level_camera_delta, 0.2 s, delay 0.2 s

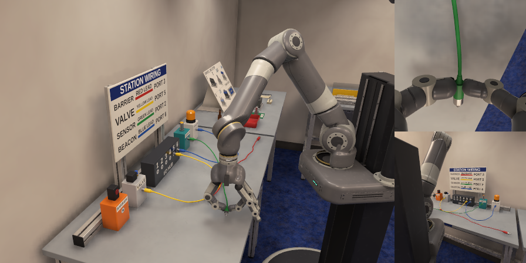R 106 652 864, 2 99 -11, 99 -3 -16, 5, tips 0 -17 156, 30 101 174, 0 12 159, -30 101 174. Base. Camera 699, 0 39 92, 100 -1 0

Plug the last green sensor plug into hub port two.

R497474505499504498495t500513492i500497502m500478486r500494502
